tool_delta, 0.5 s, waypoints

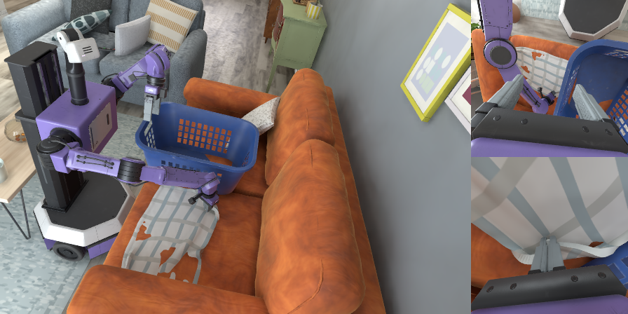R 81 1171 941, 9 99 11, -74 -1 67, 5. L -205 736 1031, -4 95 -31, 12 31 94, 94. Camera 1202, 12 65 75, 98 -18 0

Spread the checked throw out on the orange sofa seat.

R465499468498472494497
